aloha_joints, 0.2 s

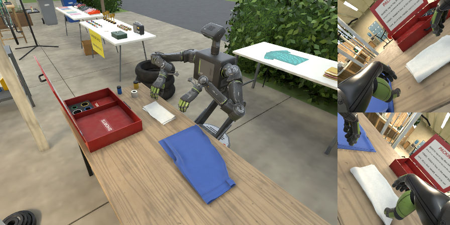R joints 85 38 -81 114 52 -69 55, 511 -56 102, 16 6 -99, 89 42 17, 62, tips 15 8 124, 21 85 126, 4 85 125, -13 86 122, -28 88 109. L joints 51 44 -41 131 34 -99 55, 471 180 105, 21 0 -98, -98 1 -21, 26, tips 15 -26 125, 21 -67 126, 5 -68 125, -13 -68 122, -28 -70 109. Torso joints 302. Base. Camera 1231 1043 890, -48 -65 -58, -81 59 0
[0.898, 0.770, -0.718, 2.295, 0.595, -1.722, 0.968, 0.27, 0.015, -0.026, 0.125, 0.021, -0.067, 0.126, 0.005, -0.068, 0.125, -0.013, -0.068, 0.122, -0.028, -0.070, 0.109, 1.492, 0.670, -1.413, 1.997, 0.901, -1.199, 0.963, 0.64, 0.015, 0.008, 0.124, 0.021, 0.085, 0.126, 0.004, 0.085, 0.125, -0.013, 0.086, 0.122, -0.028, 0.088, 0.109, 0.302, 0.000, 0.000, 0.000]

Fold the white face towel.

[0.904, 0.769, -0.716, 2.295, 0.601, -1.728, 0.967, 0.27, 0.015, -0.026, 0.125, 0.021, -0.067, 0.126, 0.004, -0.067, 0.125, -0.013, -0.068, 0.122, -0.028, -0.070, 0.109, 1.509, 0.664, -1.426, 1.919, 1.024, -1.081, 0.755, 0.64, 0.015, 0.008, 0.124, 0.021, 0.085, 0.126, 0.004, 0.084, 0.125, -0.013, 0.085, 0.122, -0.027, 0.088, 0.109, 0.299, 0.000, 0.000, 0.000]
